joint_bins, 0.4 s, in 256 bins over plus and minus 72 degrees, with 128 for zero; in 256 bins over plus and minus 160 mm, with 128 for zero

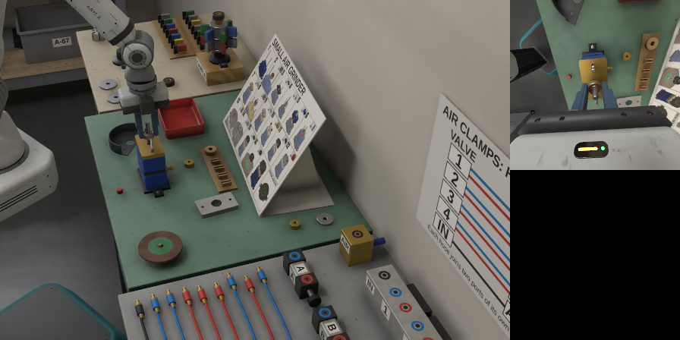R joints 42 12 131 0 36 77, 338 -254 152, 1 -1 -100, 87 -49 1, 25. Torso joints 544. Base. Camera -528 -1378 1128, 59 52 -62, 67 -74 1

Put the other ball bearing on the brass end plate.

128 130 129 128 125 128 31 128 128 128 128
